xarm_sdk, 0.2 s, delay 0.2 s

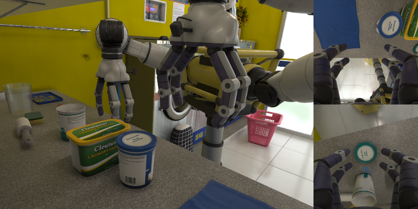R 644 93 72, 0 0 -100, -21 98 0, 107, tips 29 -66 234, 29 66 234, -29 66 234, -29 -66 234. L 522 519 227, 0 0 -100, 39 -92 0, 129, tips 30 78 235, 29 -77 235, -29 -78 235, -29 77 235. Camera 818 938 382, -39 -87 -29, -92 39 4
right.set_servo_cartesian([644.0, 92.8, 72.0, 179.9, 0.1, -168.2])
right.set_gripper_position(451)
right.move_thumb(29.5, -66.2, 234.4)
right.move_index(29.5, 66.5, 234.2)
right.move_middle(-29.5, 66.5, 234.2)
right.move_ring(-29.5, -66.0, 234.3)
left.set_servo_cartesian([521.5, 518.6, 226.8, 179.8, 0.0, 23.1])
left.set_gripper_position(545)
left.move_thumb(29.9, 77.8, 234.7)
left.move_index(29.5, -77.2, 234.5)
left.move_middle(-29.5, -77.6, 234.7)
left.move_ring(-29.5, 77.4, 234.7)

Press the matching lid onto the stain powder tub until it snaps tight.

right.set_servo_cartesian([645.5, 91.8, 41.4, 179.9, 0.1, -168.2])
right.set_gripper_position(453)
right.move_thumb(29.5, -66.3, 234.4)
right.move_index(29.5, 67.0, 234.2)
right.move_middle(-29.5, 67.0, 234.2)
right.move_ring(-29.5, -66.4, 234.2)
left.set_servo_cartesian([521.1, 518.7, 227.0, 179.9, 0.0, 23.1])
left.set_gripper_position(548)
left.move_thumb(29.8, 78.1, 234.7)
left.move_index(29.5, -77.6, 234.5)
left.move_middle(-29.5, -77.4, 234.4)
left.move_ring(-29.5, 77.4, 234.5)
